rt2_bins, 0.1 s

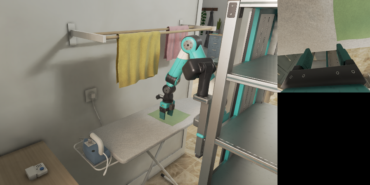R 516 -33 975, 2 3 -100, 3 -100 -3, 70. Camera -253 935 1627, 68 -63 -37, -68 -74 2

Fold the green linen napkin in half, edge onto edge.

0 128 114 125 128 129 130 64
